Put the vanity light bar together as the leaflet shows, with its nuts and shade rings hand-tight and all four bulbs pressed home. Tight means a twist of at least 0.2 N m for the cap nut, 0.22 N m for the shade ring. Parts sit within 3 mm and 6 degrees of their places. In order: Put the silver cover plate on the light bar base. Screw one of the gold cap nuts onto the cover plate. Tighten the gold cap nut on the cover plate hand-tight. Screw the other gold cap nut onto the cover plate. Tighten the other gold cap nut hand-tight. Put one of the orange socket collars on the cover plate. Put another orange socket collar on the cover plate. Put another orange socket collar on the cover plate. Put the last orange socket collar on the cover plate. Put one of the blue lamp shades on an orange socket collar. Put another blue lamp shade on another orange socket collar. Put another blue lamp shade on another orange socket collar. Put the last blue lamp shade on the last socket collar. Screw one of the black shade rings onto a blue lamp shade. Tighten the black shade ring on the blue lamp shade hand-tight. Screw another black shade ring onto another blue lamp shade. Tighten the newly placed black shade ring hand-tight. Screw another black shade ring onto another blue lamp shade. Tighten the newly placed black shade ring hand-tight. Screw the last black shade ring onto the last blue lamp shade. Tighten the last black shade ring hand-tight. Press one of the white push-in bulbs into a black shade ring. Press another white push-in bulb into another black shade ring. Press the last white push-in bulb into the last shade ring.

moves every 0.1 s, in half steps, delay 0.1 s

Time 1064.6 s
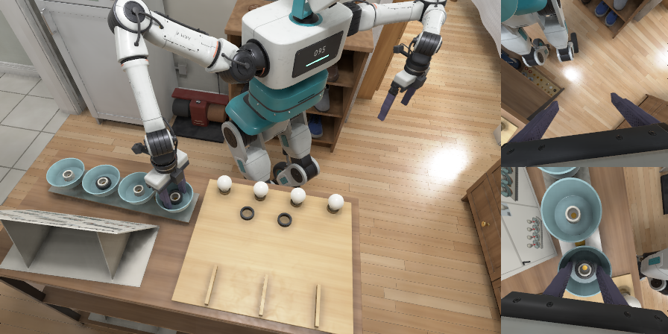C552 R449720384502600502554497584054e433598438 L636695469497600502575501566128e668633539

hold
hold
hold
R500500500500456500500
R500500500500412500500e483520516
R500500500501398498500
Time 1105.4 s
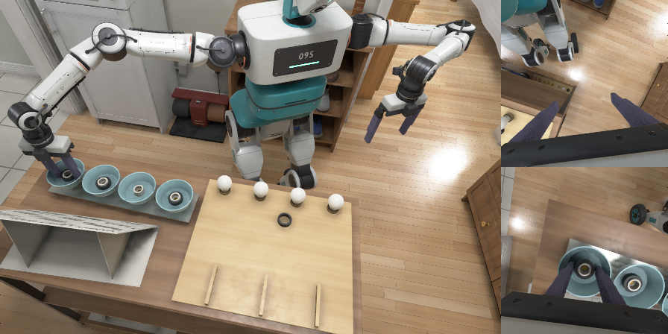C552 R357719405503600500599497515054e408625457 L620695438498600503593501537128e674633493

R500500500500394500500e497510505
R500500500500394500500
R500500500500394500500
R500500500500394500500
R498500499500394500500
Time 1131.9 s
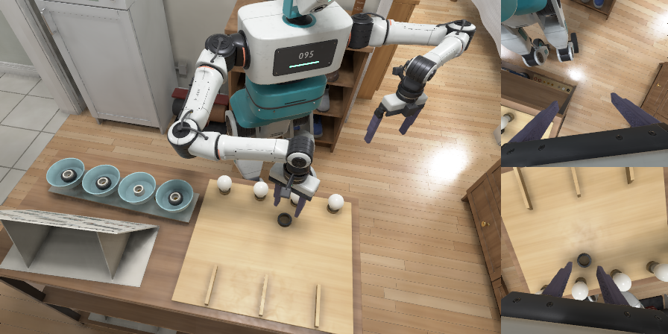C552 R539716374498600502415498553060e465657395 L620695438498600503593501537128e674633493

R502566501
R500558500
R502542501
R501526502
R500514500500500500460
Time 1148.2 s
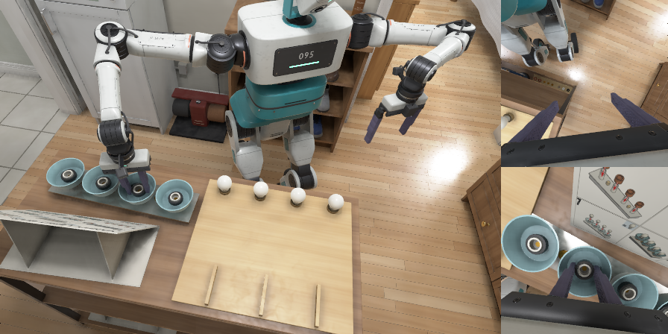C552 R421720393497600500400497496044e406629464 L620695438498600503593501537128e674633493

R498500506501606498500e499504502
R499500504501608498500
R499500504501608498500
R499500504501608498500
R499500504501608498500
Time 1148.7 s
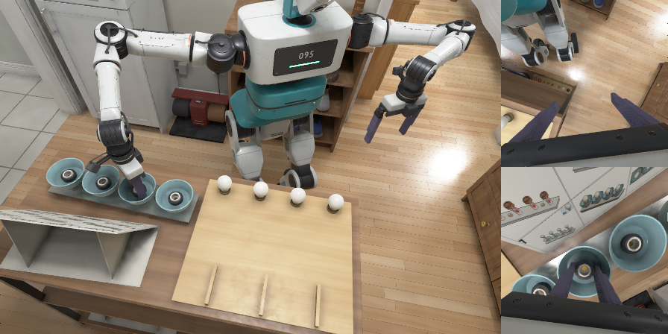C552 R420720391499600502453498588044e407628464 L620695438498600503593501537128e674633493

R499500504500608500500e499504502
R499500502500608500500
R499500502500608500500
R499500502500608500500
R499500502500606500500
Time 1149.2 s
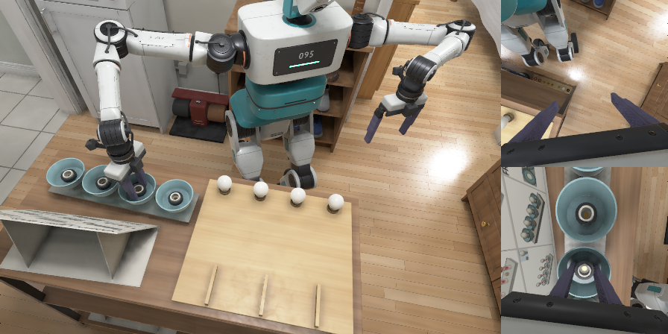C552 R418720391502600502551498586044e407627464 L620695438498600503593501537128e674633493

R499500502500598500514
R499500502500566500510e499504502
R500500500500532500500
hold
R501500498500502500500
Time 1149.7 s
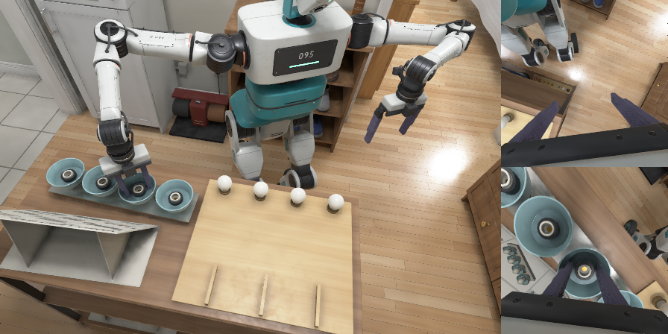C552 R417720391503600500587498548058e407627464 L620695438498600503593501537128e674633493

R500500500
hold
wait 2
R500500500500454500500
R500500500500410500500
R500500500500396500500
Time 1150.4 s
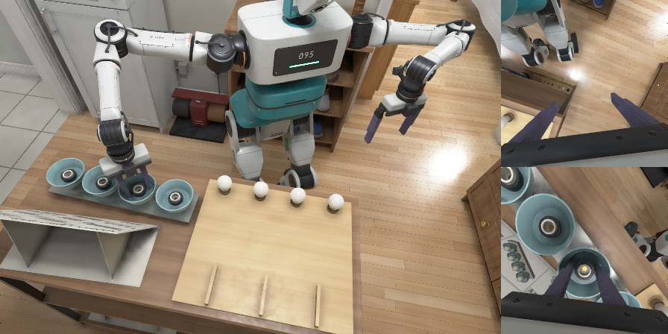C552 R418720391502600501573498568054e407627464 L620695438498600503593501537128e674633493

R500498500500394500500e499504504
R500498500500394500500
R500500500500394500500
R500500500500394500500
R500500500500394500500e499504504
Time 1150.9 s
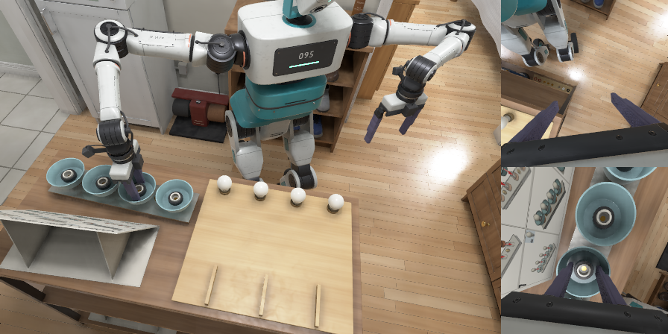C552 R420720391500600503481497598054e407627464 L620695438498600503593501537128e674633493

R500500500500394500500
R500500500500394500500
R500500500500394500500e499502504
R500500500500394500500
R500500500500394500500
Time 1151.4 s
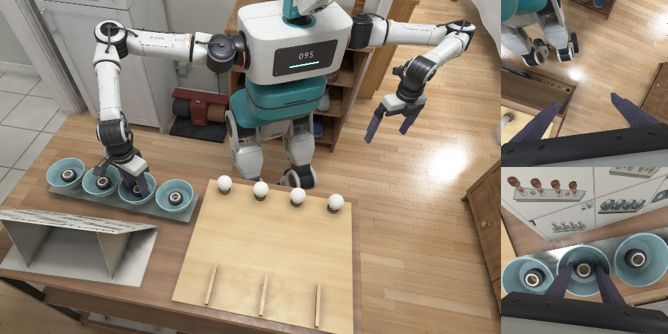C552 R421720393498600502406497535054e407628464 L620695438498600503593501537128e674633493

R500500500500396500500e499502504
R500500500500396500500
R500500500500394500500
R500500500500394500500e499502504
R500500500500394500500
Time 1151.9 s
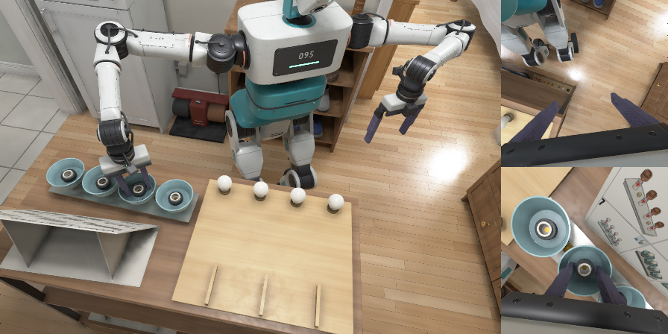C552 R420720395497600499421497439054e406629464 L620695438498600503593501537128e674633493

R500500500500394500500
R500500500500394500500e499504502
R500500500500394500500
R500500500500394500500
R500500500500394500500
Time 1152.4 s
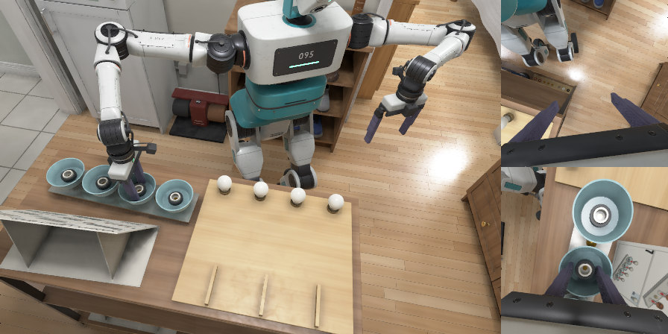C552 R418720395500600497511497401054e406629465 L620695438498600503593501537128e674633493

R500500500500396500500e500504500
R500500500500396500500
R501500498500394500500
R501500498500394500500e499506496
R500500500500400500460
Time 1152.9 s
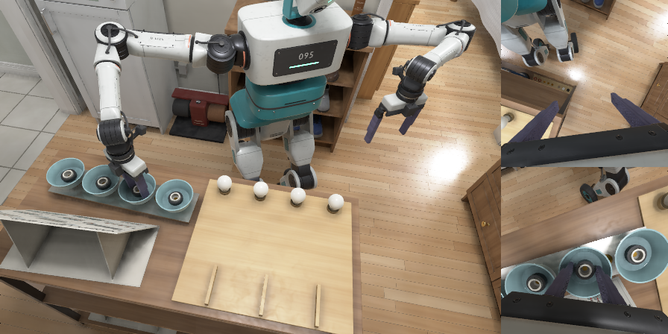C552 R417720393502600498585497448054e406629465 L620695438498600503593501537128e674634493

R500500500500434500460
R499500502500470500460
R500500500499490502500
hold
R500500500500500500490
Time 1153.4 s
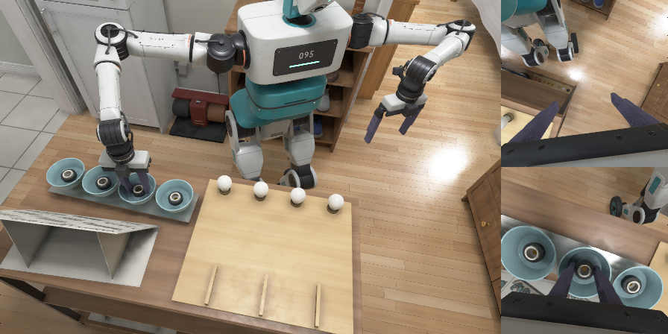C552 R417720392503600499600497498045e406630465 L620695438498600503593501537128e674633493

R500500500500500500490
R500500500500500500490
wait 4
R498500499500544500500
R498500499500590500500e500502500
R498500499500606500500
R498500499500606500500
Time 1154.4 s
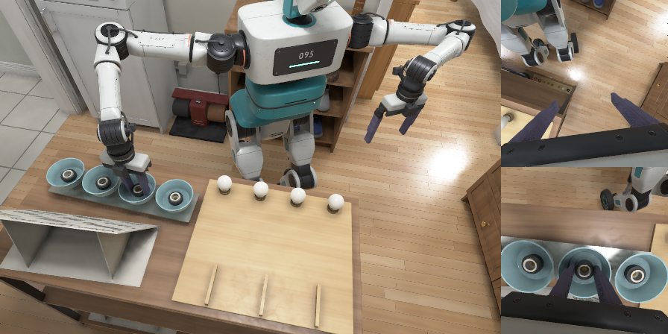C552 R417720393503600498594497465045e406630465 L620695438498600503593501537128e674633493

R498500499500606500500
R498502499500606500500e499500502
R498500501500606500500
R496500501500606500500
R496500501500606500500e499502502
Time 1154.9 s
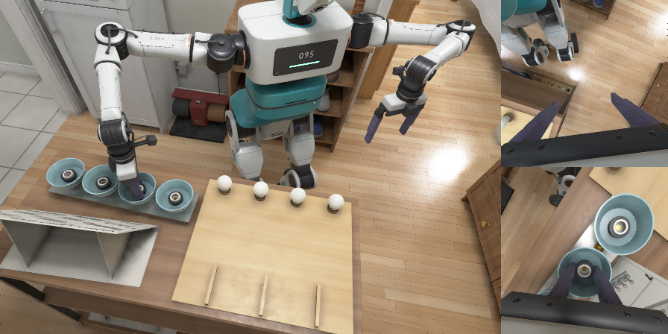C552 R419720395499600497510497401045e406629464 L620695438498600503593501537128e674633493

R496500501500608500500
R497500503500608500500
R497500503500606500500
R497500503500606500500e500504500
R499500504500606500500
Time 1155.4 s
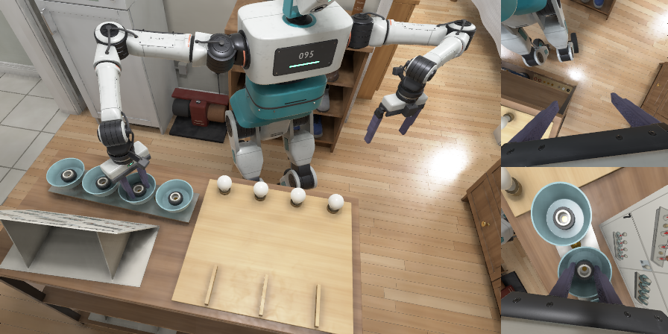C552 R421720394497600498420497440045e406629464 L620695438498600503593501537128e674633493

R499500504501606498500
R499500504502606499500
R499500504502606499500
R499500504501606498500e500502500
R499500504501606498500
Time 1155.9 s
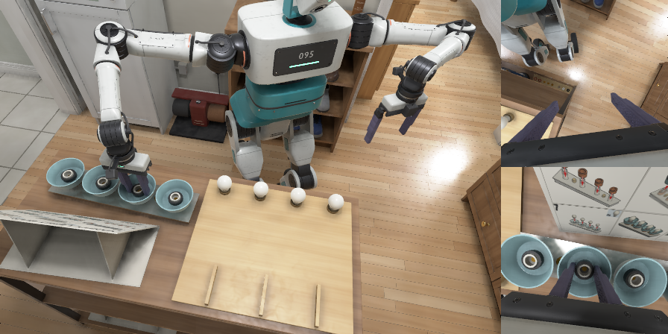C552 R421720392497600501404497527045e407628464 L620695438498600503593501537128e674633493

R499500504501606498500
R501500504501606498500
R501500504501606498500e499502504
R501500504501606498500
R501500504500606500500
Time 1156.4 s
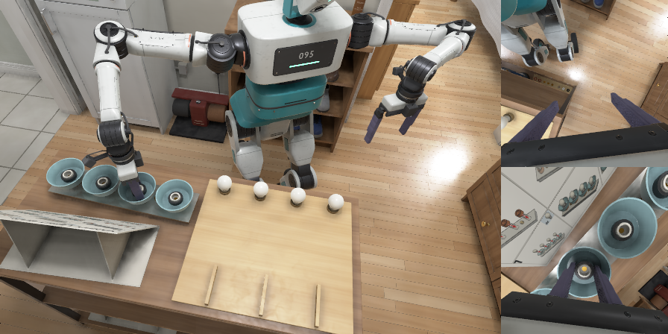C552 R420720391500600503482497598045e406628464 L620695437498600503593501537128e674633493

R501500502500606500500
R501500502500606500500
R501500502500606500500e500504500
R499500502500600500514
R499500502500566500509
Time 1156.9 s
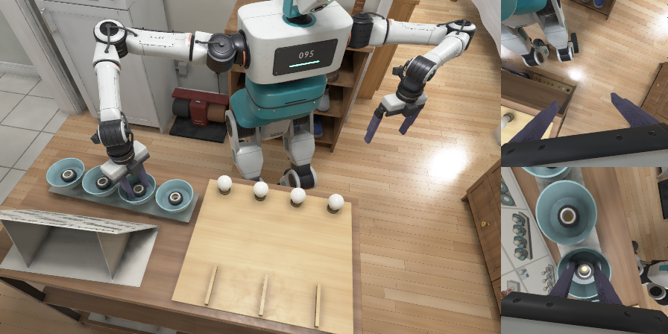C552 R418720391502600501574497567045e407628464 L620695438498600503593501537128e674633493

R499500502500532500500
hold
hold
hold
hold
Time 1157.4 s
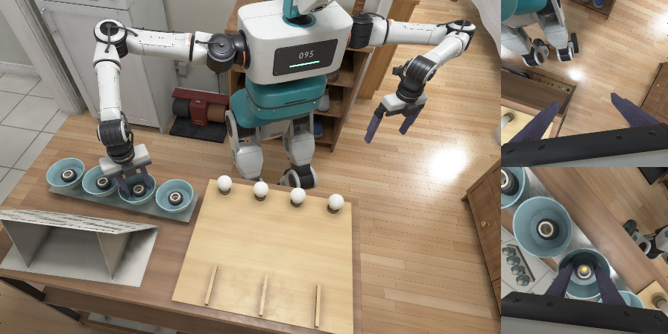C552 R417720392503600501587497548054e407627464 L620695438498600503593501537128e674633493

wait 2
R500500500500456500500
R500500500500410500500
R500500500500394500500
R501500498500394500500e499504504
R501500498500394500500
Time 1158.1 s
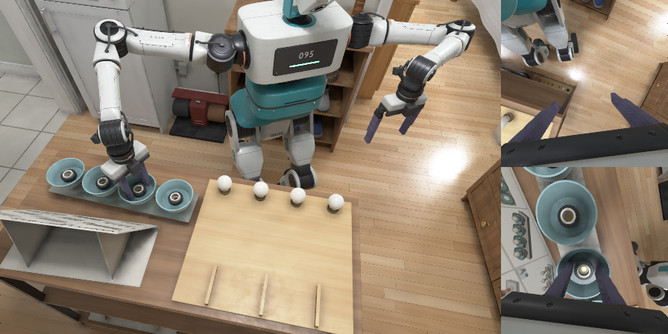C552 R418720391502600502541497591054e407627464 L620695438498600503593501537128e674633493

R500500500500394500500
R500500500500394500500e499502504
R500500500500394500500
R500500500500396500500
R500500500500396500500e498504506
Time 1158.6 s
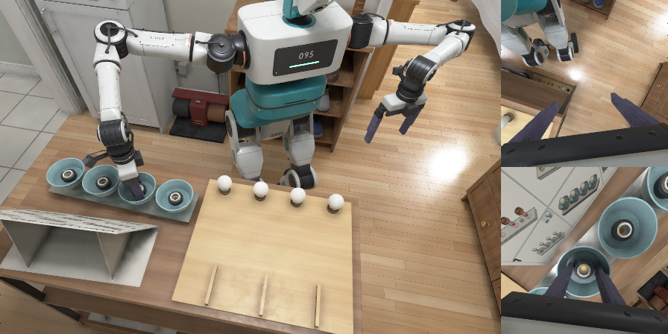C552 R420720392499600503443497582054e407628464 L620695438498600503593501537128e674633493

R500498500500394500500
R500500500500394500500
R500500500500394500500
R500500500500394500500e499504504
R500500500500394500500
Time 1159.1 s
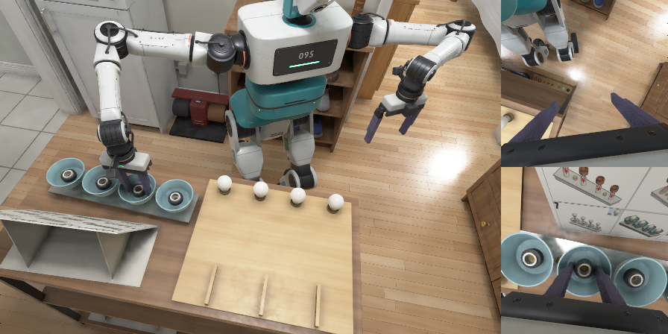C552 R421720394497600501400497495054e406629464 L620695438498600503593501537128e674633493

R500500500500394500500
R500500500500394500500
R500500500500394500500e499504504
R500500500500396500500
R500500500500396500500
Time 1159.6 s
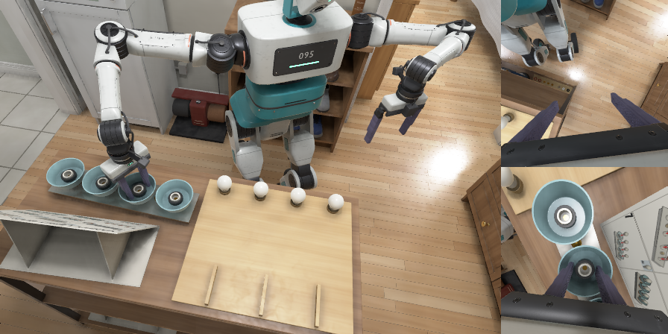C552 R419720395498600497452497412054e406629465 L620695438498600503593501537128e674633493

R500500500500394500500
R500500500500394500500e500506500
R500500500500394500500
R500500500500394500500
R500500500500394500500
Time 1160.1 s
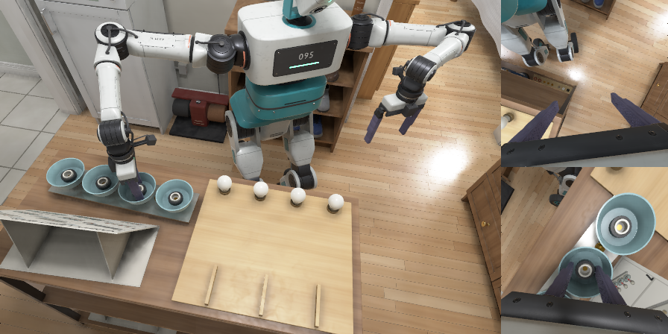C552 R417720395501600497549497413054e406629465 L620695438498600503593501537128e674634493

R500500500500394500500e499508498
R500500500500394500500
R500500500499402502460
R499500502499434502460
R498500499500468500460
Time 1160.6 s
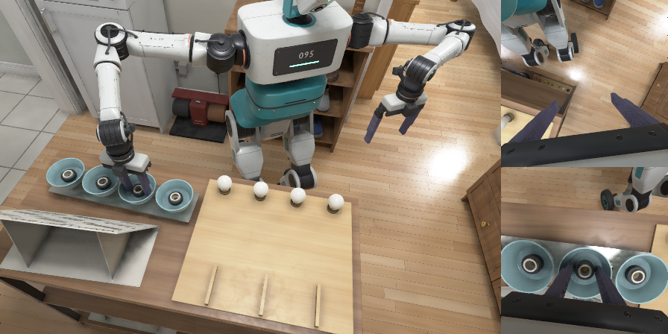C552 R417720393503600499599497490053e406630465 L620695438498600503593501537128e674633493

R498500499500490500460
R498500499500498500490
R498500499500500500490
R498500499500502500490
hold
